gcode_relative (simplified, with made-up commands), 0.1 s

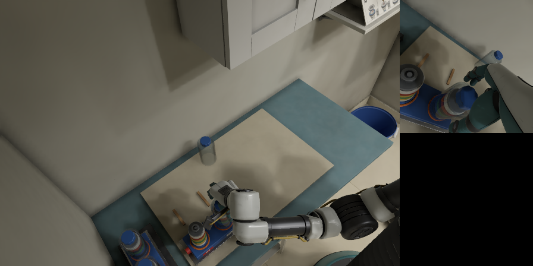R 606 -255 1032, 0 1 -100, 44 -90 -1, 82, tips 15 -2 125, 24 94 126, 6 95 125, -10 40 62, -22 40 55. Base. Camera 602 147 1965, 4 -60 -80, -99 9 -12

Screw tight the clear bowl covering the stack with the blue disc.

G91 G1 X0.0 Y0.0 Z0.0 A0.0 B0.1 C10.9 S80.6
M100 (ring) 0.0 1.6 0.9
